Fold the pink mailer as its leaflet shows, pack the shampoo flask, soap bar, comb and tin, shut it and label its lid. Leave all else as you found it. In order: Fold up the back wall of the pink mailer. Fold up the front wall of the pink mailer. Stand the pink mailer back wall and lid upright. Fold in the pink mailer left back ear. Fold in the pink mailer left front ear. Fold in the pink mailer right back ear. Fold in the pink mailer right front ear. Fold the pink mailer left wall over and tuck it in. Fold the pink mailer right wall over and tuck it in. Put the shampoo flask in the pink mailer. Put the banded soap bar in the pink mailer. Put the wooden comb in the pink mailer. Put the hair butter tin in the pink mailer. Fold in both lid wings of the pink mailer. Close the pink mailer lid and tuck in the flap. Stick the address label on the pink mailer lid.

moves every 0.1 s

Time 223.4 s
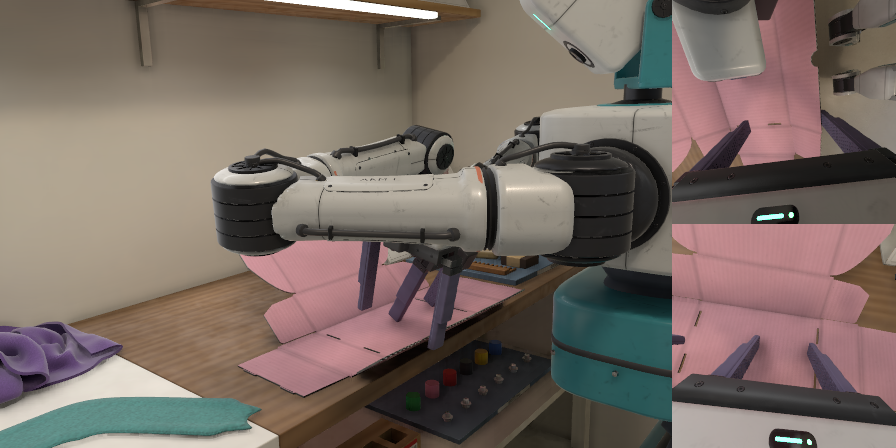C511 R527592506463585537571500570089e593525543 L516584464485598513568520430128e475526401

hold
L496497505
L494493507499499499500
L492492509499499498500
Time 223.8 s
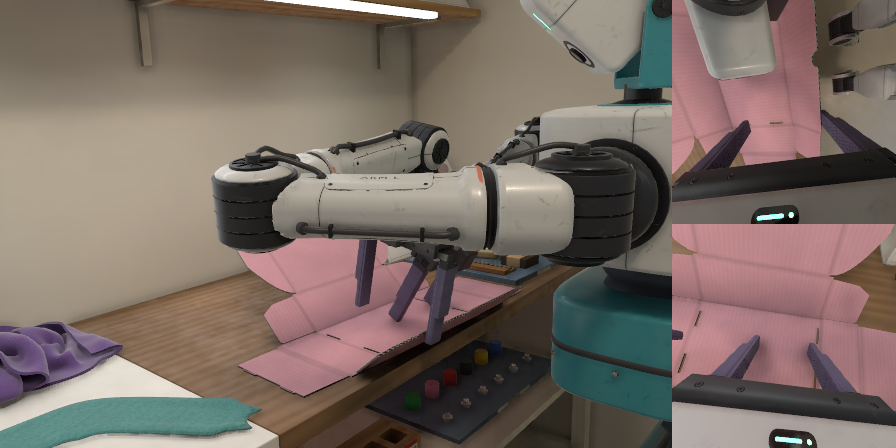C511 R527592506463585537571500570089e593525543 L515582465486598512569518430128e475525401

L493493509499500498500e500494501
L492494509498500498500
L492496509498499497500
L492497509498499497500
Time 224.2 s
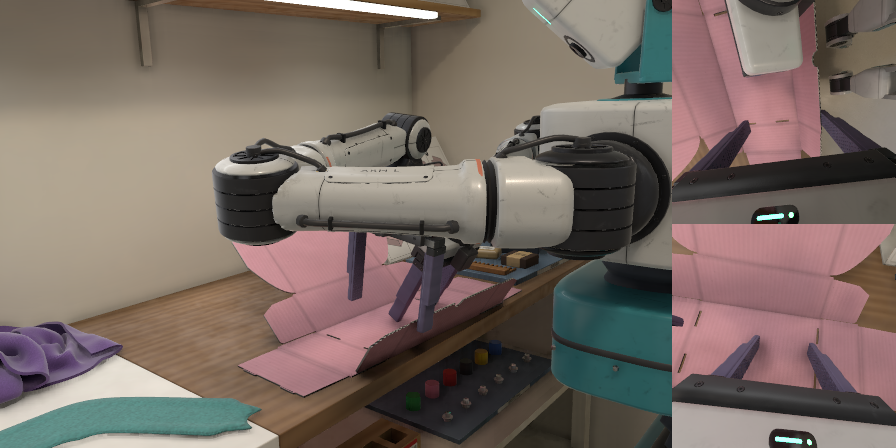C511 R527592506463585538571500570089e593524543 L512579468490599508570513429128e475523402

L491497510498500497500
L491498510497500497500
L491499510497499497500
L491500510497499497500
